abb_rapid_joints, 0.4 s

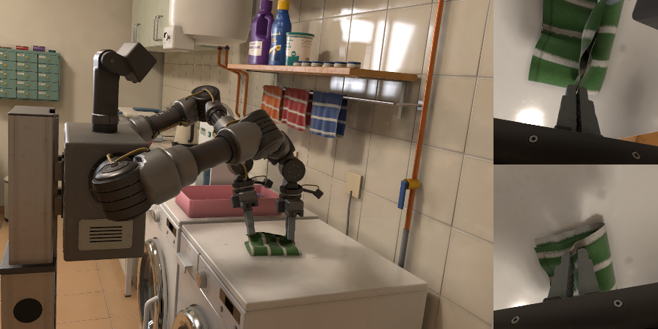R joints 111 -16 -126 57 -64 35 -6, 611 33 904, 8 -2 -100, -15 -99 0, 8. L joints 116 18 -114 116 -51 4 1, 492 61 913, 16 -27 -95, -14 -96 25, 2. Torso joints 637. Base. Camera -50 -1242 1375, 36 92 -18, 93 -35 8
T_ROB_R: MoveAbsJ [110.7,-16.1,-126.3,56.5,-63.7,34.9,-5.8], vmax, fine, tool0;
T_ROB_R: g_MoveTo 7.7;
T_ROB_L: MoveAbsJ [115.5,18.4,-114.4,116.1,-50.8,3.8,1.1], vmax, fine, tool0;
T_ROB_L: g_MoveTo 2.3;
Set_torso [637.1];
Set_base [0.0,0.0,0.0];

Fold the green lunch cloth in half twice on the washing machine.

T_ROB_R: MoveAbsJ [108.2,-19.4,-127.4,52.3,-63.1,33.3,-3.6], vmax, fine, tool0;
T_ROB_R: g_MoveTo 6.1;
T_ROB_L: MoveAbsJ [111.8,25.6,-115.8,117.9,-46.9,-0.1,-7.0], vmax, fine, tool0;
T_ROB_L: g_MoveTo 0.0;
